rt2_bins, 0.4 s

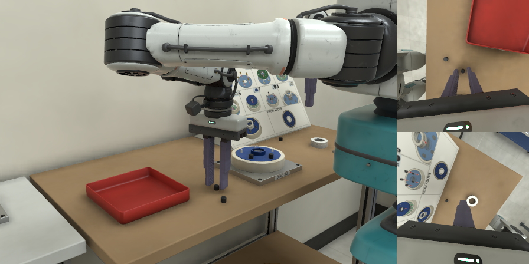R 458 -281 972, 0 0 -100, -95 -30 0, 0. L 369 200 861, 0 0 -100, 95 31 0, 27. Base. Camera -253 765 1236, 74 -61 -29, -63 -77 0

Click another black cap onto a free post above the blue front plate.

0 128 128 128 128 128 128 255 128 128 124 128 128 128 255 128 128 128
